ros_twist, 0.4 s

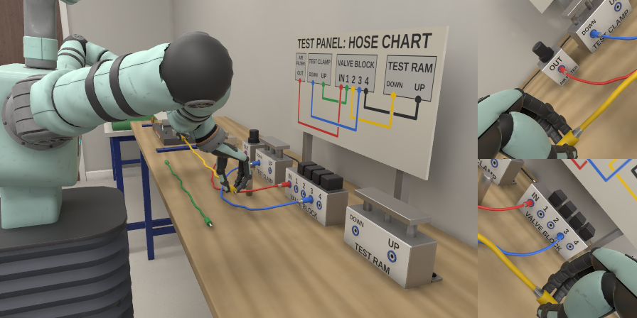R 409 -167 112, 0 0 -100, 100 0 0, 8, tips 13 26 105, 21 47 105, 5 47 105. L 409 379 112, 0 0 -100, -100 0 0, 9, tips 12 -26 105, 20 -47 105, 5 -47 105. Base. Camera 149 -943 411, 32 91 -27, 94 -33 0

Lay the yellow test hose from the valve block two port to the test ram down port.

right_twist: {linear: {x: -0.008, y: 0.006, z: 0.004}, angular: {x: -0.01, y: -0.01, z: 0.00}}
right_gripper: {position: 0.000}
right_thumb: {thumb_x: 0.000, thumb_y: 0.000, thumb_z: 0.000}
right_index: {index_x: 0.000, index_y: 0.000, index_z: 0.000}
right_middle: {middle_x: 0.000, middle_y: 0.000, middle_z: 0.000}
left_twist: {linear: {x: -0.010, y: 0.006, z: 0.002}, angular: {x: 0.00, y: -0.01, z: 0.00}}
left_gripper: {position: 0.000}
left_thumb: {thumb_x: 0.000, thumb_y: 0.000, thumb_z: 0.000}
left_index: {index_x: 0.000, index_y: 0.000, index_z: 0.000}
left_middle: {middle_x: 0.000, middle_y: 0.000, middle_z: 0.000}
cmd_vel: {linear: {x: 0.047, y: -0.043}, angular: {z: 0.004}}
